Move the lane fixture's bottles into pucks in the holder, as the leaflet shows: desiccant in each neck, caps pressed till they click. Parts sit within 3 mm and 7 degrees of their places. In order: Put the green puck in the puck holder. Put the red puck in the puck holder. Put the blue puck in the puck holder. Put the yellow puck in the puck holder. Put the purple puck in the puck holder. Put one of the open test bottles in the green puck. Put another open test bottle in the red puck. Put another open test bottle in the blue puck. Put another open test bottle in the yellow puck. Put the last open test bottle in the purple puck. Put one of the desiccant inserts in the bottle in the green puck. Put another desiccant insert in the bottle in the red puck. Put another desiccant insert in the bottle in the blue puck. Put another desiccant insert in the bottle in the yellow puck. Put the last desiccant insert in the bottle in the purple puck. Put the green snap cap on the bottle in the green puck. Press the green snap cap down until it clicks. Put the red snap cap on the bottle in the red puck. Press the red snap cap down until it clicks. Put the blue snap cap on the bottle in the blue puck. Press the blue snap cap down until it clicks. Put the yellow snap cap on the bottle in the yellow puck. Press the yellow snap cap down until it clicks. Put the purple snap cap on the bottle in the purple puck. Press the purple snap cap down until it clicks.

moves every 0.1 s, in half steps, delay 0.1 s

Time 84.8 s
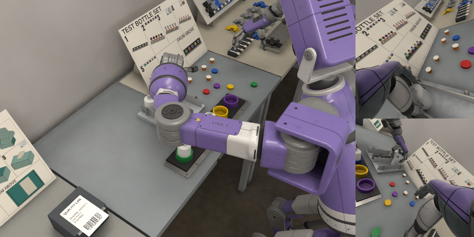C544 R579687548500600500401500511096t515488623i524605624m506606625r490540566e674650528 L499709510500600500523500403037t515480624i524428625m506427625r490459564e503658411

L501450498t501480496i499511498m500511497r500500497
L506432496t501481496i499511498m500511497r500500497
L529432488r500500497
L555442478r500500497
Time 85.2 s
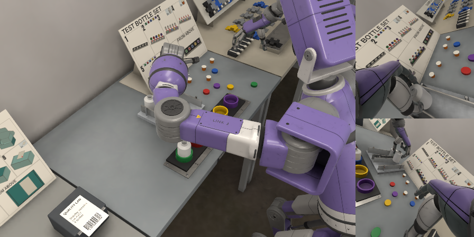C544 R579687548500600500401500511096t515488623i524605624m506606625r490540566e674650528 L501697509500600500523500403035t515480624i524430625m506429625r490459561e502652410

L578462466
L592478459r500499497
L597494457e495480481
L598502455499498497500
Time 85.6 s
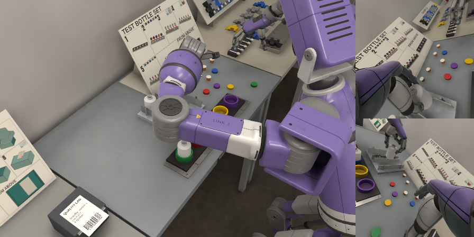C544 R579687548500600500401500511096t515488623i524605624m506606625r490540566e674650528 L519691501499600500523500403035t515480624i524430625m506429625r490458557e501647405

L601508456r500499499
L599518457
L588532462
L572544468
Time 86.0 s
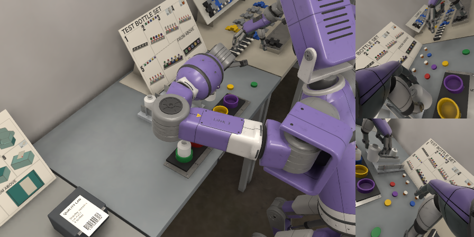C544 R579687548500600500401500511096t515488623i524605624m506606625r490540566e674650528 L540695491500600500524500403035t515480624i524430625m506429625r490458556e501647406

L545544480
L521536492
L505522498
hold
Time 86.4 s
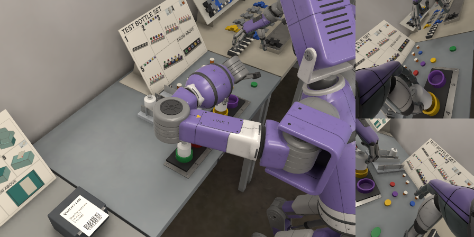C544 R579687548500600500401500511096t515488623i524605624m506606625r490540566e674650528 L546702489500600500524500403035t515480624i524430625m506429625r490458556e502652408

hold
hold
L500508500
L499518497
L499530497
